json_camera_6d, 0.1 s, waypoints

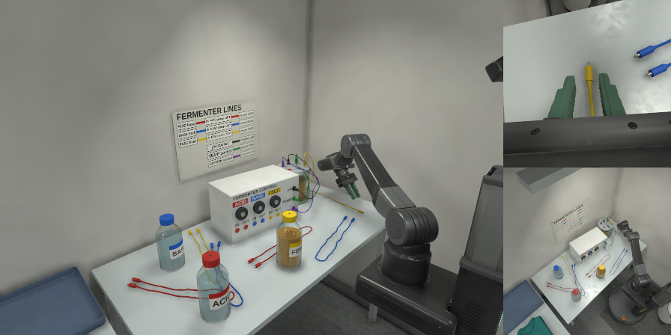R 550 151 1603, 41 86 -30, -83 21 -52, 27. Base. Camera 1537, -3 -94 -33
{"arm": {"position": [0.550, 0.151, 1.603], "rotation": [0.386, -0.459, -0.800, -0.829, 0.209, -0.519], "gripper": 0.027}, "base": [0.000, 0.000, 0.000]}

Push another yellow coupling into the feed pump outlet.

{"arm": {"position": [0.549, 0.155, 1.605], "rotation": [0.378, -0.480, -0.792, -0.828, 0.207, -0.521], "gripper": 0.027}, "base": [0.000, 0.000, 0.000]}
